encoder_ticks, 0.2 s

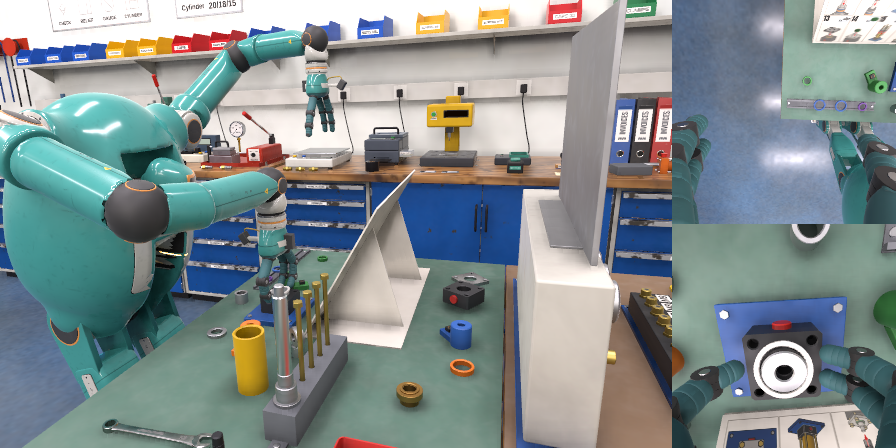R joints 76 27 -71 96 73 -88 -8, 397 9 50, 0 2 -100, -1 100 2, 62, tips 0 -42 139, 12 37 138, -12 37 138. L joints 2 127 17 101 -53 91 -71, 343 419 363, 0 0 -100, 0 -100 0, 126, tips 0 75 145, 12 -74 147, -12 -74 147. Torso joints 485. Base. Camera 856 -838 457, -34 90 -26, 94 34 -4
2918,2360,1237,3145,2876,1043,1959,62,0,-42,139,12,37,138,-12,37,138,2067,3491,2238,3199,1450,3080,1244,126,0,75,145,12,-74,147,-12,-74,147,485,0,0,2048

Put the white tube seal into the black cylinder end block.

2917,2353,1230,3139,2872,1040,1962,120,0,-73,146,12,72,147,-12,72,147,2073,3488,2237,3200,1448,3082,1246,126,0,75,145,12,-74,147,-12,-74,147,484,0,0,2048
